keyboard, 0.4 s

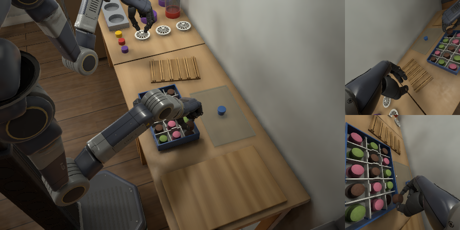R 58 778 570, 31 95 -11, 42 -3 91, 13, tips 15 27 124, 15 65 126, 6 43 69, -10 40 62, -22 40 56. L -114 640 908, 0 100 0, -100 0 5, 13, tips 15 -33 124, 24 -61 126, 6 -61 126, -10 -40 66, -22 -39 59. Base. Camera 852, 0 79 61, 100 0 0

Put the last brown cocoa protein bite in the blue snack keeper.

R> f10 s1 x13
